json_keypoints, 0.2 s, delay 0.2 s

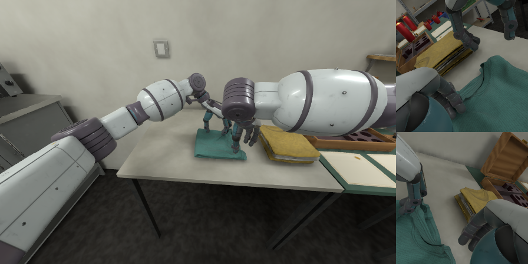R 682 -153 94, -1 0 -100, 67 -74 0, 60, tips 21 18 153, 30 98 154, 6 98 154. L 839 -58 52, 0 -1 -100, 17 99 -1, 60, tips 21 -18 153, 30 -98 155, 6 -98 155. Base. Head 3 35. Camera 267 4 442, 82 4 -58, 5 -100 0
{"right": {"points": [683.0, -153.0, 214.0, 655.3, -123.9, 94.1, 709.0, -182.8, 94.0], "thumb": [21.1, 18.1, 153.1], "index": [29.9, 97.9, 154.2], "middle": [5.6, 98.4, 154.4]}, "left": {"points": [838.7, -57.3, 172.4, 846.0, -18.8, 52.2, 832.6, -97.4, 52.6], "thumb": [21.2, -18.0, 153.5], "index": [30.0, -97.8, 154.9], "middle": [6.0, -98.5, 154.7]}, "base": [0.0, 0.0, 0.000], "head": [0.052, 0.613]}

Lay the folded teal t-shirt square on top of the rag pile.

{"right": {"points": [685.5, -152.3, 211.1, 659.2, -121.6, 91.2, 709.4, -183.9, 90.9], "thumb": [21.2, 18.4, 153.1], "index": [29.9, 97.4, 154.2], "middle": [5.7, 98.0, 154.3]}, "left": {"points": [837.9, -81.5, 170.6, 845.4, -42.9, 50.4, 831.9, -121.9, 50.8], "thumb": [21.3, -17.7, 153.5], "index": [30.0, -98.1, 154.9], "middle": [6.0, -98.5, 154.6]}}
